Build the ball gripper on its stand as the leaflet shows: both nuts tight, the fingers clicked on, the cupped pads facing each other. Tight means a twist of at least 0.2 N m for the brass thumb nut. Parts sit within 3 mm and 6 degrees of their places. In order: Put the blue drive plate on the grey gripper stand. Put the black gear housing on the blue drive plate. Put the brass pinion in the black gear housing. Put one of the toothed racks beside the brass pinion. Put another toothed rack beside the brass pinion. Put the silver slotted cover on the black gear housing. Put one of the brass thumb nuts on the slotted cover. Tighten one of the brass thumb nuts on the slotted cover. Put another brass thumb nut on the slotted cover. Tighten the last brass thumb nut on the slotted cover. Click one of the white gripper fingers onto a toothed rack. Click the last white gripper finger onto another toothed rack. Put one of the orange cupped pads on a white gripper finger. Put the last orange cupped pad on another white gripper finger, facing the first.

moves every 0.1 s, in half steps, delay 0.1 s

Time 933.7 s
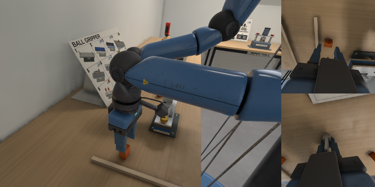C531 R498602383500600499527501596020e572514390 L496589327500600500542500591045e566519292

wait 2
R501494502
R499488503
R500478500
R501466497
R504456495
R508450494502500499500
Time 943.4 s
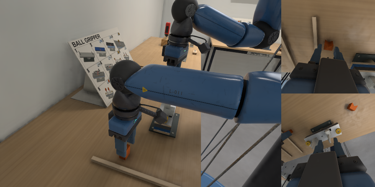C531 R533562381499600500557500582041e610519394 L496595327500600500542500591042e565519292

R502504568500526500500 L500508500
R502514564501526502500 L500508500
R501524559503526501500 L501508502
R503528558502526499500 L501508502
R503530558500526500503 L501508502498500501497
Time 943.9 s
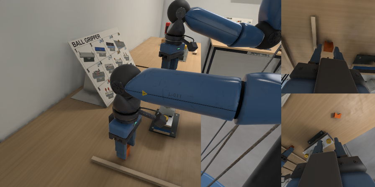C531 R533566399500600500576500566041e612519392 L496597327500600500542500591042e565519292

R501534559501526502500 L500508500
R500536558503526501504 L502508499
R499536556503526501500 L502508499
R500536550500524500500 L502508499
R502544535500516500500 L500508500
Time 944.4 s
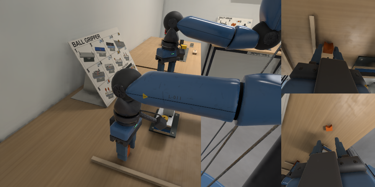C531 R533576414500600500589500545045e609519391 L496599327500600500542500591039e565519292

R501552519503508501500 L498506501
R500550507 L498506501
R501540502
R502526499 L500504500
R500516500
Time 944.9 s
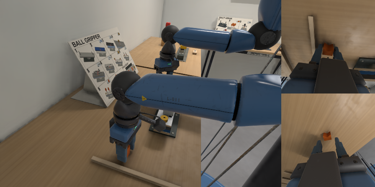C531 R533588417500600501591500542045e608519391 L496601327500600500542500591039e564519293

hold
hold
hold
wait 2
R499504498
R499506498
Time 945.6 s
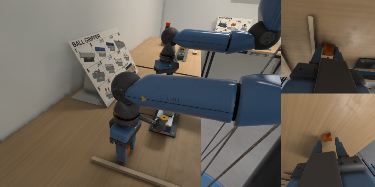C531 R533590417499600501591500542045e608519391 L496601327500600500542500591039e564519293

R502512499
R502518499498500501496
R501522497
R499524498500500500495
R499528498
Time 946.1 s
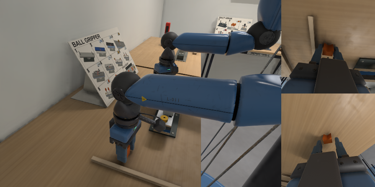C531 R533595416499600500591500542045e607519391 L496601327500600500542500591039e564519293

R498526497499498498500
R498522497
R499518498
R500512500
R500506500
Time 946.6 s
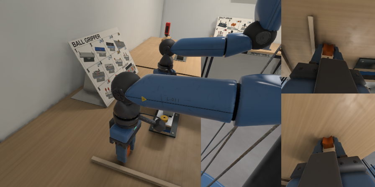C531 R533601416500600500590500543040e605519392 L496601327500600500542500591039e564519293

hold
R500500500
hold
hold
R500500500500500500460 L500500500500500500461
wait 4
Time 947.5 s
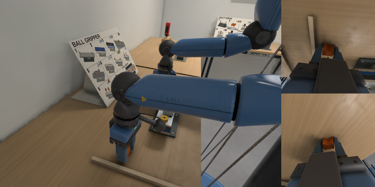C531 R533601416500600500590500543038e605519392 L496601327500600500542500591034e564519293

hold
hold
hold
R500494500 L499496498
R500486500500498500500 L499490498
R500474500500496500500 L502482499
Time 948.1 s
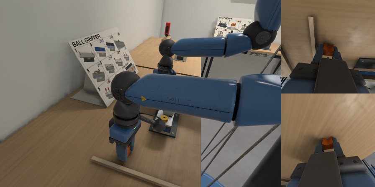C531 R533600416500600500590500543033e605519392 L496600327500600500542500591033e564519293

R500460500501494502500 L502474499
R502454499501490502500 L501466502
R503454498500484500500 L503462501502502499500
R503466498500476500500 L507464503502508499500
R503478498500470500500 L508468504500514500500
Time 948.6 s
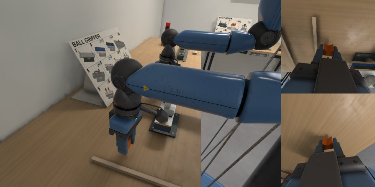C531 R533589415499600500584501555033e609519391 L496591327500600501544499590033e566519292

R503484498500466500500 L510472508500518500500
R502486499500464500500 L512476511500522500500
R503488498499464498500 L512478511500522500500
R505486497500466500500 L512478511500522500500
R503486498500466500500 L511478512500524500500
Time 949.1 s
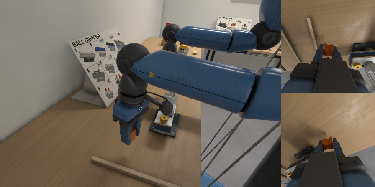C531 R534585415499600500561501579033e610519390 L499584330500600500561500579033e569519290

R504488499500464500500 L511478512500524500500
R504486499500464500500 L509476511500522500500
R505486497500466500500 L509476511500522500500
R505486497500466500500 L511478509499524498500
R503486498500466500500 L511478509500524500500
